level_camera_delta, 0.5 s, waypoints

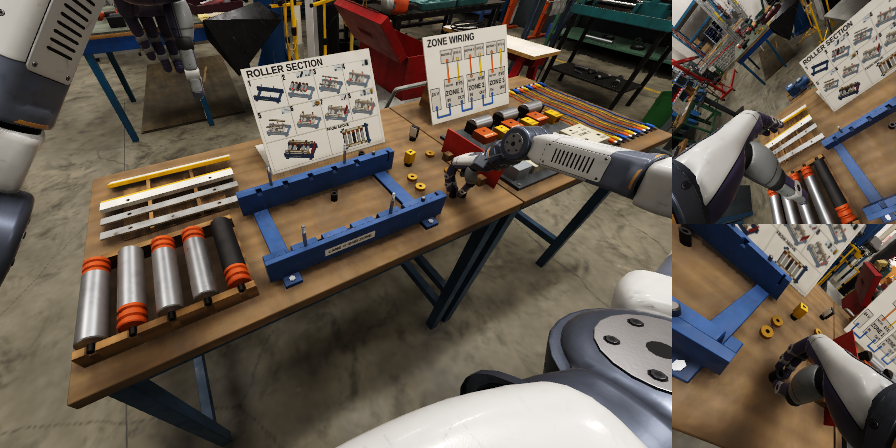R 333 511 617, 0 100 0, -46 0 89, 10, tips 16 35 124, 24 63 125, 7 57 125, -10 43 56, -22 42 51. L -215 157 453, 0 100 0, 46 0 -89, 96, tips 15 12 123, 21 -106 124, 4 -106 125, -13 -107 122, -28 -104 102. Base. Camera 548, 0 72 69, 100 0 0

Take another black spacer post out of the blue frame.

R500514501500500500490t500510497i498491497m500499500r500500500l501499501 L500500500
